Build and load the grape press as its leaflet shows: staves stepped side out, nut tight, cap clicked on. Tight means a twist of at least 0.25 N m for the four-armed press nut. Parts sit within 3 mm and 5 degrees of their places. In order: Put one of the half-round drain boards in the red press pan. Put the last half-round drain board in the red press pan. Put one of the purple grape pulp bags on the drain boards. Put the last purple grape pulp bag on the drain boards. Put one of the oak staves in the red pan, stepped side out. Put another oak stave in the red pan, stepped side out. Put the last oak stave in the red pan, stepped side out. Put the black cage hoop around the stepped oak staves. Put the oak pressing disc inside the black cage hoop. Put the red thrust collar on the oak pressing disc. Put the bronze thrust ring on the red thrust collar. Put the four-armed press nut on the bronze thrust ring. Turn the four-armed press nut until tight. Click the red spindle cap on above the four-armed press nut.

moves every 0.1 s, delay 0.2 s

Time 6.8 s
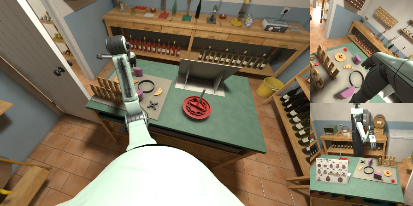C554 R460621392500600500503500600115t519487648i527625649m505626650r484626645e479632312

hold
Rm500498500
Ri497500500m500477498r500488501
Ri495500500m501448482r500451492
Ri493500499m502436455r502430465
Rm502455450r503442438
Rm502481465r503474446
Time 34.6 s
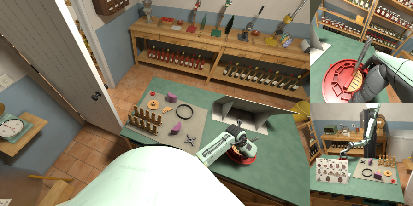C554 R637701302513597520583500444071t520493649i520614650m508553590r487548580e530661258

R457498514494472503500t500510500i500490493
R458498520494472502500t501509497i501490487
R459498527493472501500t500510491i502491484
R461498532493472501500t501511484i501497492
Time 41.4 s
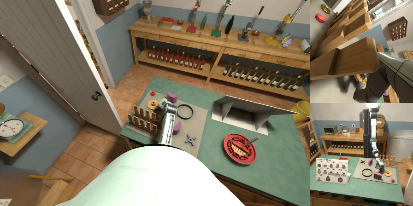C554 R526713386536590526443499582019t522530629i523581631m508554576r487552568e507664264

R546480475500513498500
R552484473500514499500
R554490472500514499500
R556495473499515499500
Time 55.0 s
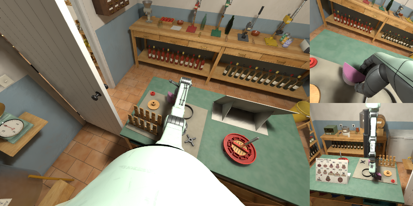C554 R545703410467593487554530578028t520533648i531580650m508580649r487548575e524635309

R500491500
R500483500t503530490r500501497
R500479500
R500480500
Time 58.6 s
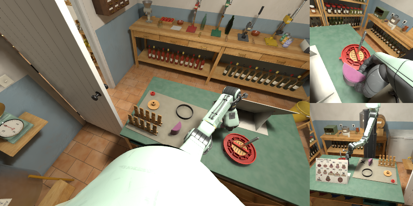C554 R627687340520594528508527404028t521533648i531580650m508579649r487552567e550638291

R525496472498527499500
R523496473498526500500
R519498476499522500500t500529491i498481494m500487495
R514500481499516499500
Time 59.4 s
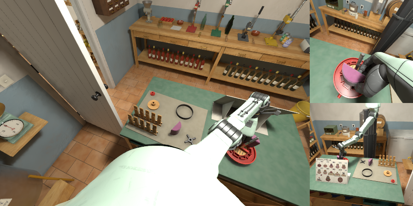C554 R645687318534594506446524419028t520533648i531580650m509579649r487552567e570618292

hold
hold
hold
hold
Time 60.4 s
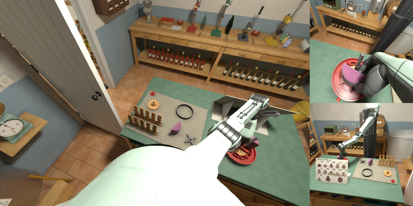C554 R645689317535594505445524420028t520532649i531580650m509579649r487552567e570620291

R499504499
R500504500500500500500
R500504500t502530490
R500504500
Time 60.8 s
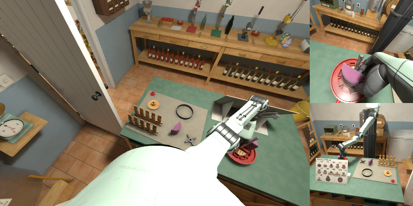C554 R644690316535594504443525422028t520532649i531580650m509579649r487552567e570621290

R499504500
R499504500
R499505500
R500505500
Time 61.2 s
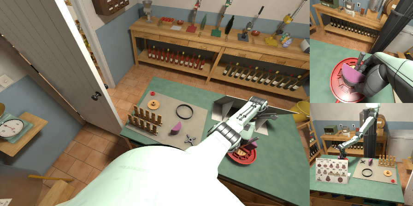C554 R644693316535594504443525422028t520533648i531580650m509579649r487552567e570621290

R500504499
R500503499
hold
hold
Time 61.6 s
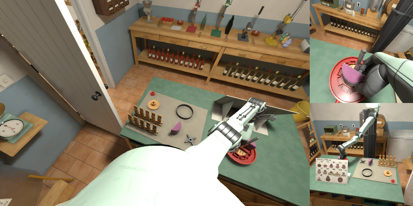C554 R644695316535594504443525422028t520533648i531580650m509579649r487552567e570620290

hold
Rt501515496i498490497m499493498
Rt499500500i500499500m500499500
Rt500499500i500501500m500501500
hold
Rt501500500i500501500m500501500
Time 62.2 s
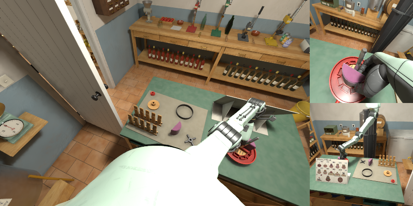C554 R644695316535594504443525422031t520530649i531580651m509580650r487552567e571620290

Ri500501500m500501500
R500500500t500496500i500505500m500505500r500500501
Rt500492500i500508500m500509500r500498506
Rt500489500i500509500m500511500r500497508
Ri499508499m500508500r500497508
Rr500499506
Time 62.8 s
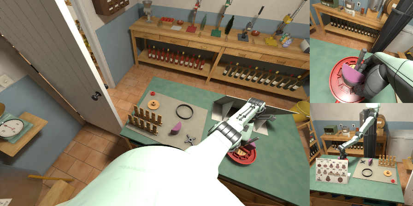C554 R644696316535594504443525422045t520524649i531588651m509588650r487550571e571620290

Rm499501500r500500504
hold
Rt499500500
R500495500
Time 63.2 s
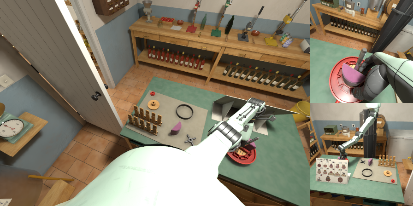C554 R644696316535594504443525422057t520518649i530594650m508593650r487548579e571620290

R500487500
R500479500
R499474500
R498478501500498500500
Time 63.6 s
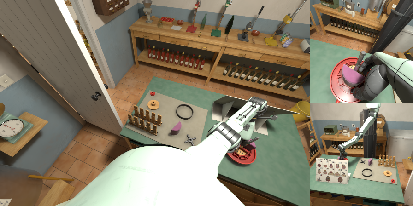C554 R644692316535594504443525422057t519518649i530594650m508593650r487548579e570621290

R497489504500494500500
R494500505499490499500
R491507505498487498500
R488510505498485498500
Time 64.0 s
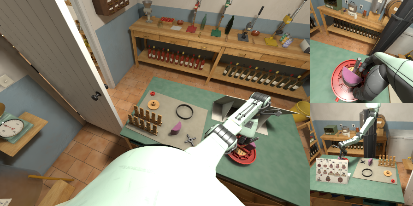C554 R643684317535594507448525418057t519518649i530594650m508593650r487548579e568624289

R486509502498485497500
R483507499498485496500
R481506499498483495500
R480506502498483497500
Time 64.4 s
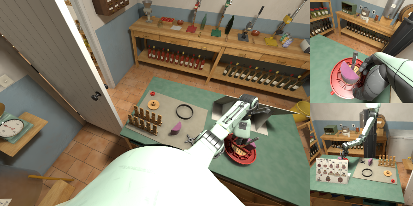C554 R638688318536593512469524408057t519518649i530594650m508593650r487548579e559634287

R481506509499484500500
R482506514499485503500
R480507516498485505500
R476509510497484504500
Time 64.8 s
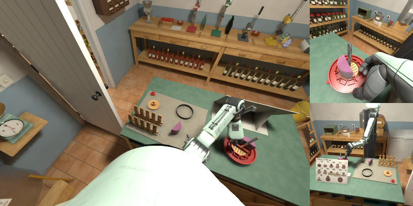C554 R630690321534592519494523403057t519518649i530594650m508593650r487548579e547645282

R472510502497482501500
R473510496498484499500
R479507494499488499500
R488504496500493499500
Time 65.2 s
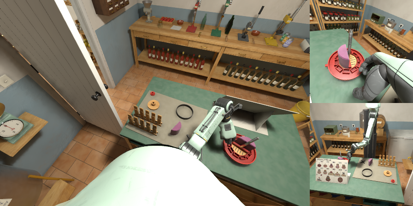C554 R618695324525594523518518403057t519518649i530594650m508593650r487548579e538651279

R495503499
hold
hold
hold
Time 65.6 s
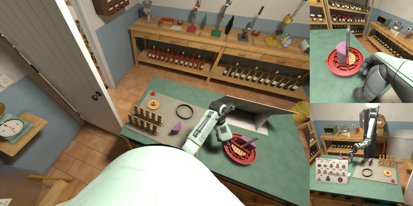C554 R613696323524594525527518405057t519518649i530594650m508593650r487548579e532656274

R500499499t500499500i500501501
Rt500493501i498509502m499489496
Rt500482501i494519501m499469476
Rt501476500i492525499m500462453
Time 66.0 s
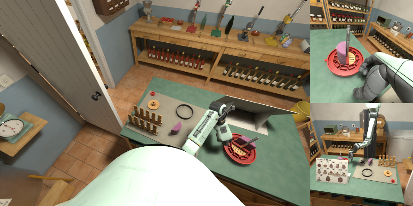C554 R613696323524594525526518405058t519518649i530595650m508593650r487548579e532656274

Rt501477498i493521497m500476454
Ri495511497m500491471
Rt500494498m501497489
Rm501499493
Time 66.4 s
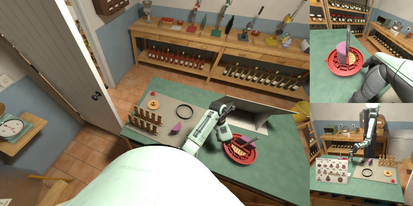C554 R613696323524594525526518405079t520491649i522624649m507554600r487548579e532656274

Rm501500495
R497500501499498500500t500503501i500497501
R493499501499494500500t500506502m500500498
R486498503499488499500t500511503i500493502m500500497r500500498
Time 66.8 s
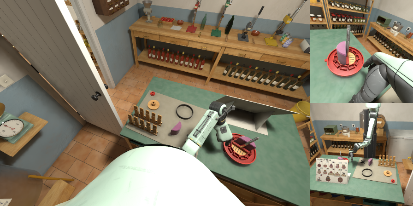C554 R613696323524594524527518405083t520487647i520625648m508553590r487548579e532656274

R479496504499482498500t499501500i499499500m500500499r500500501
R473496505499477498500i499500500m500500501r500500501
R469496506499474498500
R467496507499473498500t500498500
